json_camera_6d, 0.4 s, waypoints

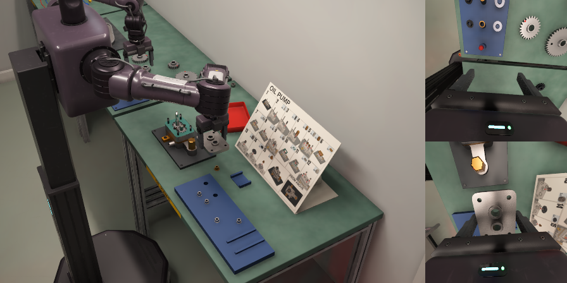R 0 -1 1794, 1 78 63, 88 -31 37, 84. L -314 -326 2110, 0 77 63, 87 -32 38, 98. Base. Camera 1256, 0 -77 -63
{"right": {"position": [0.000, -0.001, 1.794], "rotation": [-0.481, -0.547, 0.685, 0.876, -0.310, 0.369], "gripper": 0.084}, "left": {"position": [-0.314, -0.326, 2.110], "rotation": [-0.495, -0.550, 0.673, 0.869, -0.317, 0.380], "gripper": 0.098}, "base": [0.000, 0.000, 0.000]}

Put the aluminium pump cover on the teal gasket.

{"right": {"position": [-0.090, -0.099, 1.867], "rotation": [-0.495, -0.547, 0.676, 0.869, -0.313, 0.383], "gripper": 0.074}, "left": {"position": [-0.315, -0.326, 2.111], "rotation": [-0.494, -0.551, 0.672, 0.869, -0.317, 0.379], "gripper": 0.098}, "base": [0.000, 0.000, 0.000]}
